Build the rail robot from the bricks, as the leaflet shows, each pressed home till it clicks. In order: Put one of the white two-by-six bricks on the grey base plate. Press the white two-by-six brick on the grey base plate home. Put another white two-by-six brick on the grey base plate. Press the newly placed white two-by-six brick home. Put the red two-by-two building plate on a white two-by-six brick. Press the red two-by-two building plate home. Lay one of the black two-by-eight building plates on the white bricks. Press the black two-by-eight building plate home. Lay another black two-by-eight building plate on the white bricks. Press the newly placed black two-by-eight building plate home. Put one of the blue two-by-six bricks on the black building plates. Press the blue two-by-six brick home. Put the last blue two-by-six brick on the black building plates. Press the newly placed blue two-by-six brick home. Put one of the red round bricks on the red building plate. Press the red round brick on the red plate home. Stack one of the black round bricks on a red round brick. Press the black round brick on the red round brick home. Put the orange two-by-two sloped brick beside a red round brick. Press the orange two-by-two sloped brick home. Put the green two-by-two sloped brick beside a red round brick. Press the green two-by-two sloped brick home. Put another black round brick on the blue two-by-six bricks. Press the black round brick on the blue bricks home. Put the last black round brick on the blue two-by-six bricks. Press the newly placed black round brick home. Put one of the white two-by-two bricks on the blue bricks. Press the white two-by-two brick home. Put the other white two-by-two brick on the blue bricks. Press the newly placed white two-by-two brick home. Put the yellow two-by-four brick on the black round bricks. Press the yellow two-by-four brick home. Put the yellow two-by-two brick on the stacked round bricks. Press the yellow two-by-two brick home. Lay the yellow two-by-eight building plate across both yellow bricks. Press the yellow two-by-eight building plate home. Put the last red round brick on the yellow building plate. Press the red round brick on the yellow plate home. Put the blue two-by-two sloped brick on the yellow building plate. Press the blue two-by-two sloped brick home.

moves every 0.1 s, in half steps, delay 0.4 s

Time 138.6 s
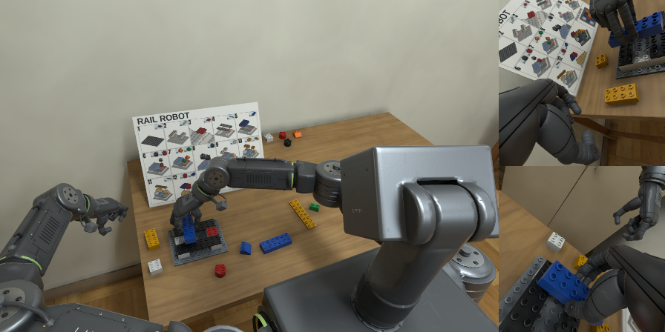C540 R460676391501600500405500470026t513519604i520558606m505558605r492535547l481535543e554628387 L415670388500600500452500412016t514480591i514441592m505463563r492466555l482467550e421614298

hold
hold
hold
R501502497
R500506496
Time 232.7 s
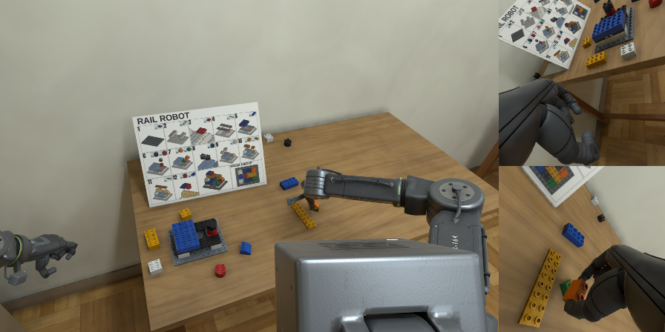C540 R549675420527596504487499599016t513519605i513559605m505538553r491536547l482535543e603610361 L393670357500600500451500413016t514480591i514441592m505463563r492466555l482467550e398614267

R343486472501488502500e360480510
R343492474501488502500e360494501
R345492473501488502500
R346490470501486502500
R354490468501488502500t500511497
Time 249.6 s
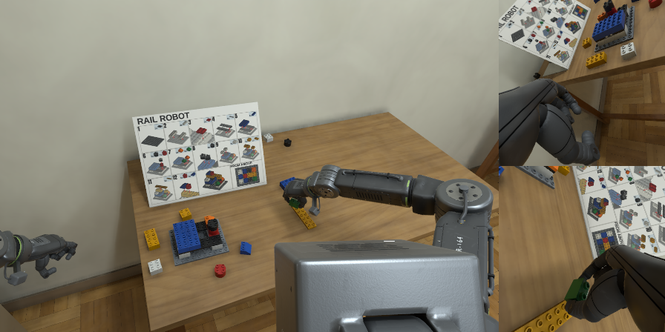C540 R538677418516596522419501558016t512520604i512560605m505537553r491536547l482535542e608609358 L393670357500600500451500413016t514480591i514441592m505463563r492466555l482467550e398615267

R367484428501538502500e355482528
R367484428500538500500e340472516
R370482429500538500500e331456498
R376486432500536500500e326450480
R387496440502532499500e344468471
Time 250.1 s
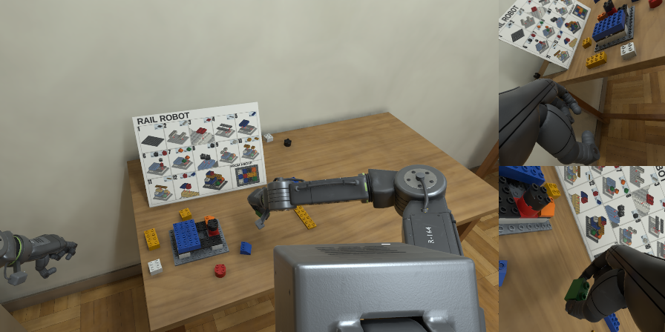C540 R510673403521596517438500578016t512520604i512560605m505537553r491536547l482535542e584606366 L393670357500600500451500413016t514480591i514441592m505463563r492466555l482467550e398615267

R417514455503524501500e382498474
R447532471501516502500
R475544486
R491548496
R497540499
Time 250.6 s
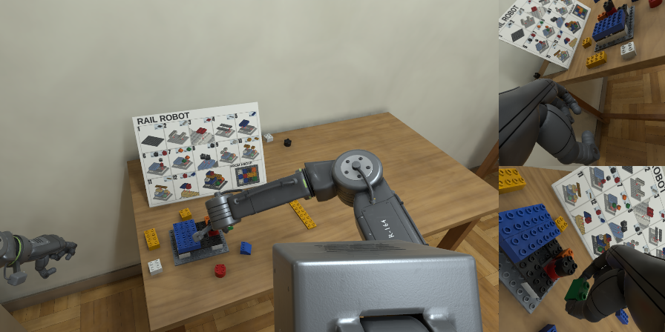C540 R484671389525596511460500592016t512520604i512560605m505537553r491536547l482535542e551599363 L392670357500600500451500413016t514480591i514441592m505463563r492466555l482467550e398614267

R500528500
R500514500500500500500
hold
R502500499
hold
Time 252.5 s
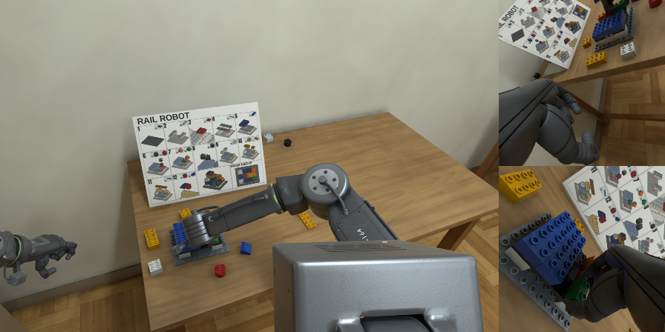C540 R478682389526596509467500594016t512520604i512560605m505537553r491536547l482535542e545607362 L393670357500600500451500413016t514480591i514441592m505463563r492466555l482467550e398614267

R499498498t500494500i500505500m500500501r500499501l500499501
R488496495500502500500t500493500i500506500m500499505l500499503
R480492492t501494500m500499506r500499505l501498504
R481494494m500499506l501499505
R490496494m500500505l500499502
Rr501498503l500500501
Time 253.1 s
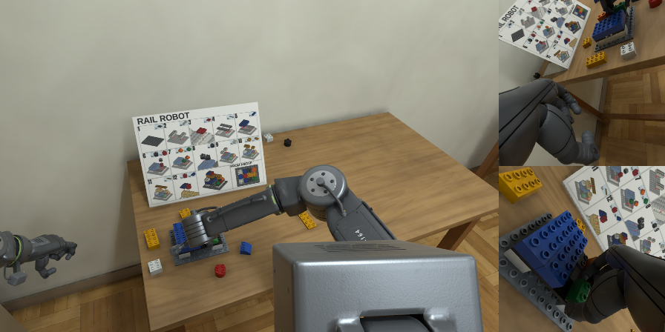C540 R478683389526596509467500594024t512515605i512565605m505537554r491535547l482535543e544608362 L393670357500600500451500413016t514480591i514441592m505463563r492466555l482467550e398614267

R504498498501500502500i501501500r500499503l500500501
hold
R502498499l500500501
Rr500500501l500500501
Rt500506500i500494500l501500502
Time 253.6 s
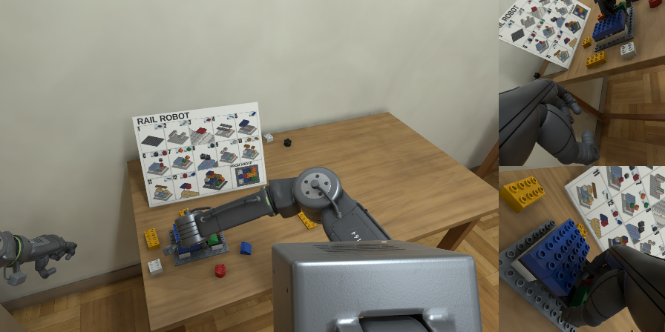C540 R475682388526596509468500595029t513510605i512568605m505536562r492533553l482533547e541608361 L393670357500600500451500413016t514480591i514441592m505463563r492466555l482467550e398614267

Rt500511500i500489500
Rt500512500i500488500
Rt500511500i500488500
R505498502t500502499i500497499
R511498504t501507498i501493498m500500499r500501499l500500499e500494500
R513498504t500503500i500497500m500500501r500501500l500499500
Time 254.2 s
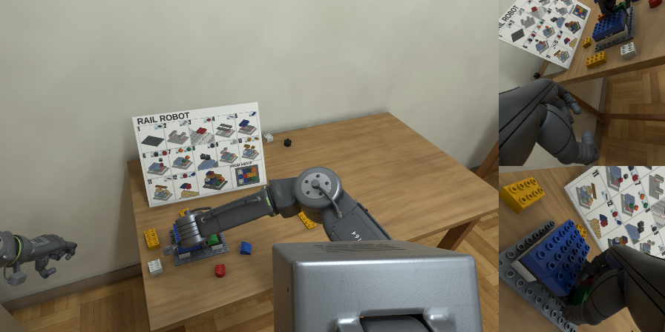C540 R474682388526596509468500595019t513517605i513561605m505536562r492533555l482533550e541608361 L393670357500600500451500413016t514480591i514441592m505463563r492466555l482467550e398614267

R513498504t500502501i500498501
R513498504t499501501m500500501r500500501
R513498504t500504499i500497499m500500499
R513498503t500510497i501491497m500500497r500500498l500501498
Rt499500500i499500500m499500500r500499500l500501500
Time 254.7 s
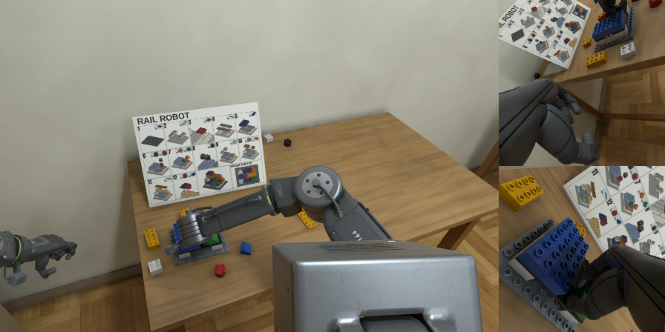C540 R476682389526596509468500595005t513526604i513551605m505536562r492534555l482533550e542607361 L393670357500600500451500413016t514480591i514441592m505463563r492466555l482467550e398614267

R507498501t500497501m500500501r500500501
Ri499505502r500500501
Rt500496501
R504498498i500501500
Rt499499500
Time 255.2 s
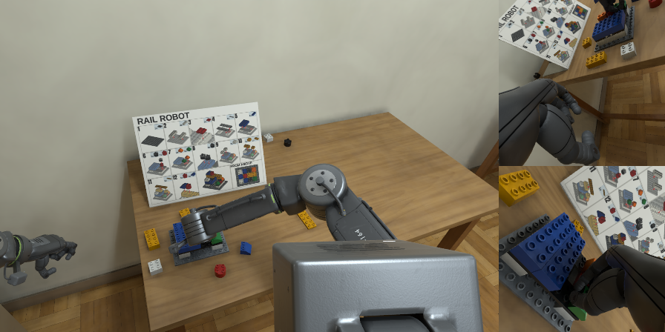C540 R477682390525596509468500595000t513531603i514548604m505536561r492533555l482533549e544607362 L393670357500600500451500413016t514480591i514441592m505463563r492466555l482467550e398614267

hold
hold
hold
R501498497t500501500
R501486497
R501474497
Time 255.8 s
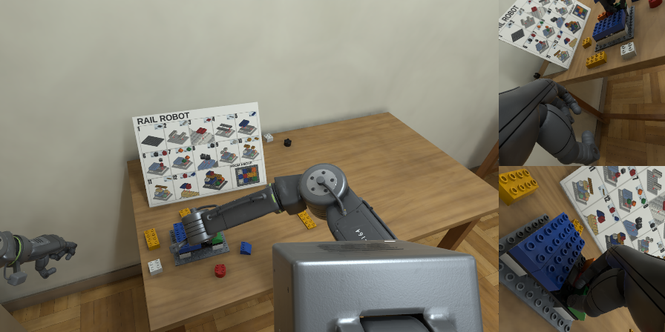C540 R478682390526596509468500595004t513527605i513551605m506536562r492534556l482533550e544607362 L393670357500600500451500413016t514480591i514441592m505463563r492466555l482467550e398614267

R501464497
R502464499500496500500t500501500
R504474500497484504500t499500500
R505486502493472508500
R508494503490462512500
R509498504490456512500e559498515
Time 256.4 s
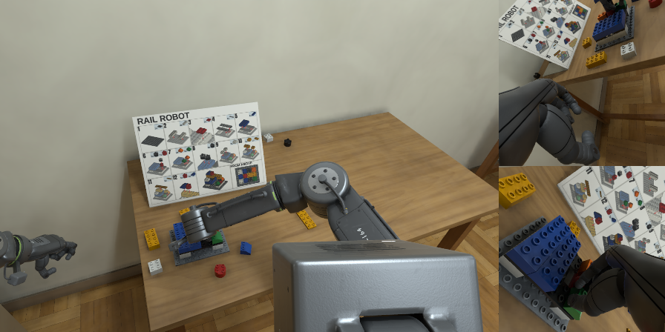C540 R478678389525596509468500595004t513528605i513551605m506536562r492534555l482533550e545604362 L393670357500600500451500413016t514480591i514441592m505463563r492466555l482467550e398614267

R511498504490454512500t501500500e558498513
R509498504488454513500e553502511
R509498504489456514500
R509500504488456513500
R511500504488456513500
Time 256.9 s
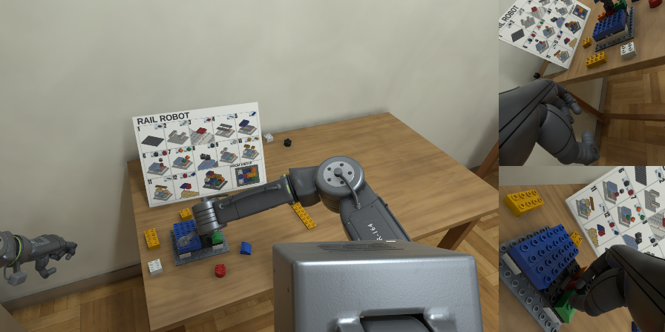C540 R478676390518598509447502585003t512528604i513551605m506536562r492534555l482533550e555603365 L393670357500600500451500413016t514480591i514441592m505463563r492466555l482467550e398614267

R509500504488456513500
R511498504489456514500
R511498504489458514500
R509498504492470511500
R506502504
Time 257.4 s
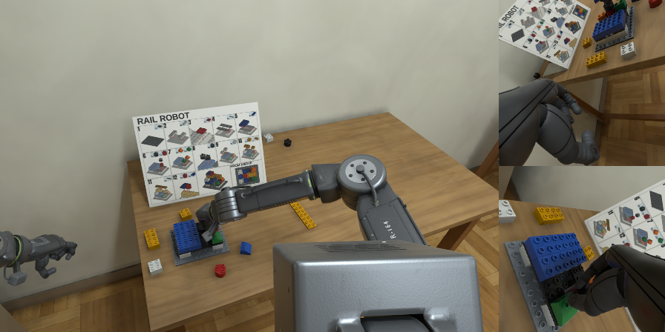C540 R479676391507600505423502563003t513528604i513551605m506536562r492534555l482533550e566605367 L393670357500600500451500413016t514480591i514441592m505463563r492466555l482467550e398614267

R503506501
R501510497
R501508497
R501506497e493496499
R502504499e491498500
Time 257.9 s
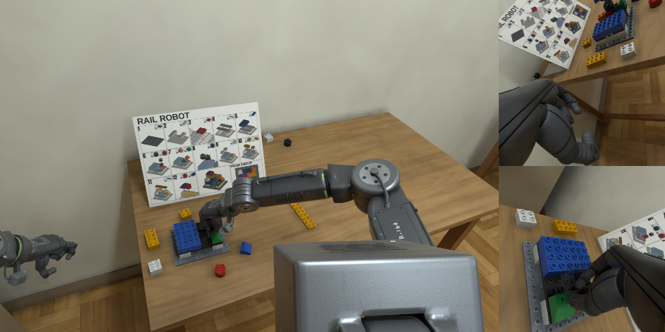C540 R480676392500600500410500544003t513528604i513551605m506536562r492534555l482533550e571608367 L393670357500600500451500413016t514480591i514441592m505463563r492466555l482467550e398614267

R500500500
R500500500
R499500498
R501502497
R502502495
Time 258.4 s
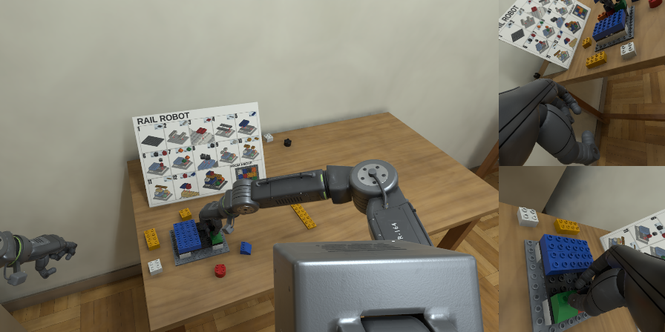C540 R480678392500600500410500544003t513528604i513551605m506536562r492534555l482533550e570608367 L393670357500600500451500413016t514480591i514441592m505463563r492466555l482467550e398614267

R505502497
R508500498
R507500501t500499500
R505500502t499499500
R503504501t499499500
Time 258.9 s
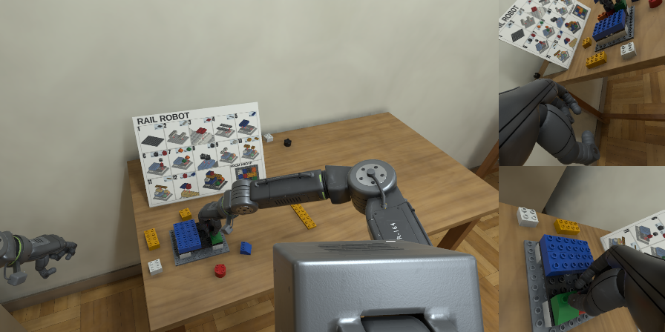C540 R479678391500600500410500544003t513528604i513551605m506536562r492534555l482533550e570608367 L393670357500600500451500413016t514480591i514441592m505463563r492466555l482467550e398614267

R502508499
R501516497
R501522497
R502522499
Rt501499501
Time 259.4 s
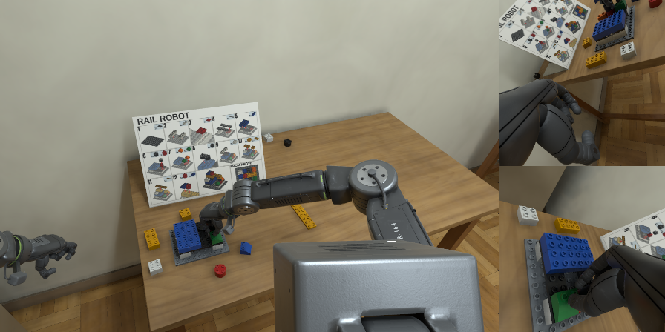C540 R480678392499600500410500544004t512528604i513551605m506536562r492534555l482533550e571608367 L393670357500600500451500413016t514480591i514441592m505463563r492466555l482467550e398614267

R504508500
R504492498
R502470499t503499501
R498446492
R488436472t501500500e497460495
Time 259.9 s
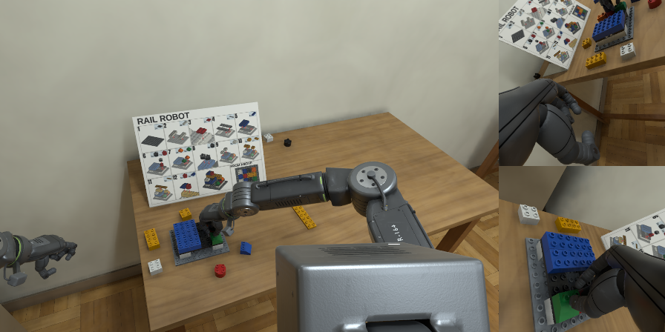C540 R480679391499600500410499544003t511528604i513551605m506536562r492534555l482533550e570609367 L393670356500600500451500413016t514480591i514441592m505463563r492466555l482467550e398614267

R479442450t499500500
R473460437
R473476437
R482488455
hold
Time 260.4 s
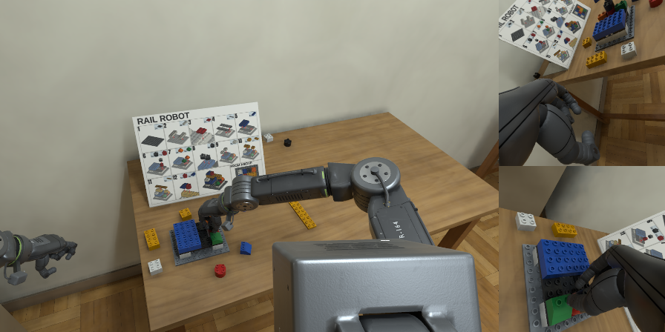C540 R479672390499600500410499544004t514527605i513551605m506536562r492534555l482533550e571603367 L393670357500600500451500413016t514480591i514441592m505463563r492466555l482467550e398614267

hold
hold
hold
R531498509500502500500 L485502479
R564496519500506500500 L464508455
